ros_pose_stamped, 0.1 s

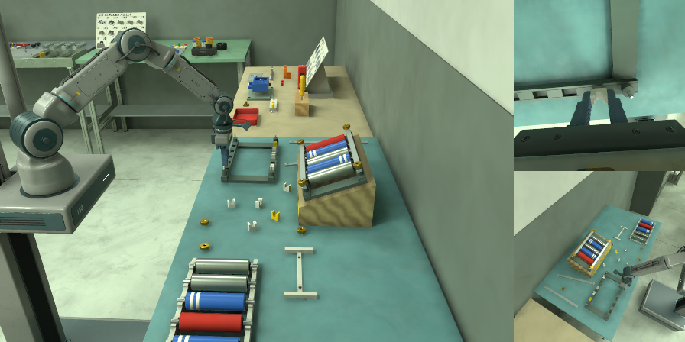R 531 362 908, 0 0 -100, -1 -100 0, 23. Base. Camera 782 -1127 1637, -8 89 -46, 100 8 -3
pose: {position: {x: 0.5307, y: 0.3617, z: 0.9076}, orientation: {x: -1.000, y: 0.005, z: -0.002, w: 0.001}}
gripper: {position: 0.0232}
base: {forward: 0.0000, left: 0.0000, turn_left: 0.000}

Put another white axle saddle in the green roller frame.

pose: {position: {x: 0.5299, y: 0.3614, z: 0.9014}, orientation: {x: -1.000, y: 0.005, z: -0.001, w: 0.001}}
gripper: {position: 0.0133}
base: {forward: -0.0001, left: 0.0000, turn_left: 0.000}
